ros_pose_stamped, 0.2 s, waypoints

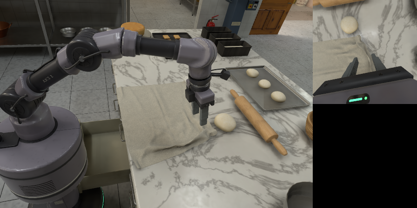R -163 -612 1028, -1 -23 -97, -100 -7 3, 49. Camera -628 -283 1533, 72 -24 -65, -25 -97 9
pose: {position: {x: -0.1626, y: -0.6118, z: 1.0280}, orientation: {x: 0.726, y: -0.677, z: 0.075, w: 0.089}}
gripper: {position: 0.0495}

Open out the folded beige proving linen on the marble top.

pose: {position: {x: -0.1695, y: -0.6654, z: 0.9530}, orientation: {x: 0.707, y: -0.680, z: 0.140, w: 0.134}}
gripper: {position: 0.0000}
